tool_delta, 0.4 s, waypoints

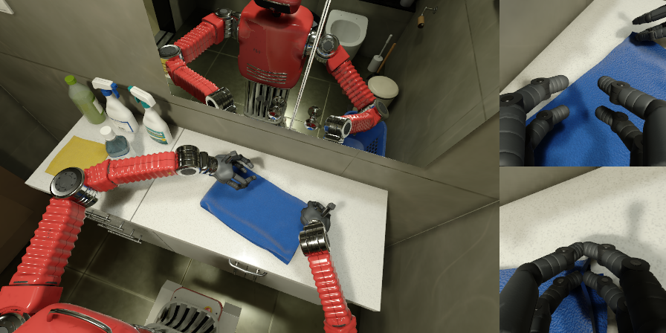R 284 874 320, 29 69 66, 82 17 -55, 0, tips 18 -4 147, 18 6 148, -18 6 148, -18 -7 148. L 34 796 417, 77 61 15, 20 0 -98, 29, tips 18 22 147, 18 -22 146, -18 -22 146, -18 22 146. Camera 922, 4 87 49, 100 -5 0

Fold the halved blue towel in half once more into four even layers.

R503490493500500500501t500526484i500461472m500460473r500540473 L500500500500500500501t500500500i500500500m500500500r500500500
